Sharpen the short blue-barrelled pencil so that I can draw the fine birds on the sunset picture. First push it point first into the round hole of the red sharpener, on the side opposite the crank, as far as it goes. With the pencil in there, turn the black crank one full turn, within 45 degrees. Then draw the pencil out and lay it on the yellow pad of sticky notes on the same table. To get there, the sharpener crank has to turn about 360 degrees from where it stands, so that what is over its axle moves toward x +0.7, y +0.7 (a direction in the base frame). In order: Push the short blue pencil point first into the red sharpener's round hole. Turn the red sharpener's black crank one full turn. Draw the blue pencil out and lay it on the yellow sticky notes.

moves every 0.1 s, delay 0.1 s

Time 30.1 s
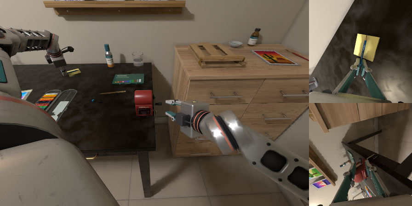C541 R518593347464547580501587450035e602573236 L354607450470587540552550431006e388532342

hold
L500500500500500500514
L500500500500500500511
hold
hold
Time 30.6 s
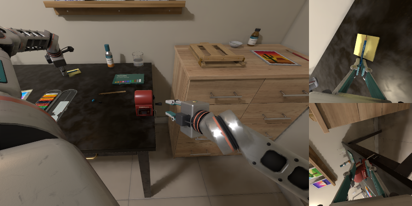C541 R518593347464547580501587450035e602573236 L354607450470587540552550431012e388532342

hold
L502495498
L505488495500500500528
L509480490
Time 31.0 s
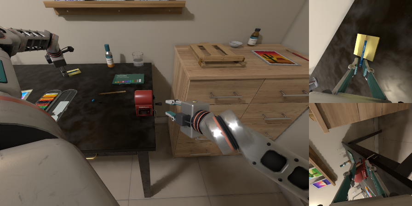C541 R518593347464547580501587450035e602573236 L354607450470587540552550431017e388531342

L512473484e493462485
L513470479
L515466472500499500525
L519461462
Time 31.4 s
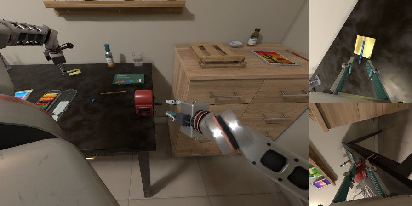C541 R518593347463547580501587450035e602573236 L357600446470586541552550431045e385522338

L521462458499499500522
L518468461
L513479470
hold
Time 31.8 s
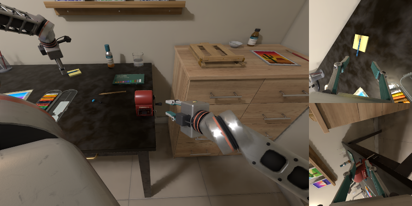C541 R518593347463547580501587450035e602573237 L363588435470586541552551432080e384504329

hold
hold
hold
hold
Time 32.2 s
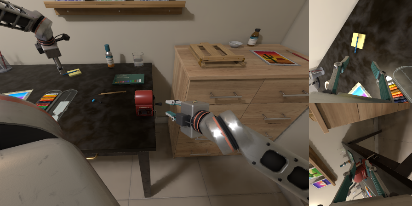C541 R518593347463547580501587450035e602573237 L365586431470586540552550431080e384500325

hold
hold
L501500500
hold
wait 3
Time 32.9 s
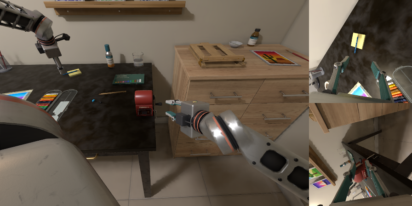C541 R518593347464547580501587450035e602573237 L365586431470587540552550431080e384500325

hold
hold
hold
hold
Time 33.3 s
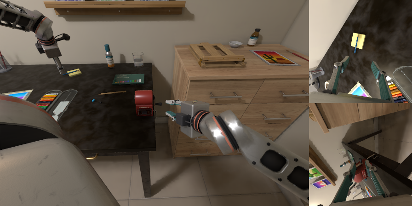C541 R518593347464547580501587450035e602573237 L365586431470587540552550431080e384500325

hold
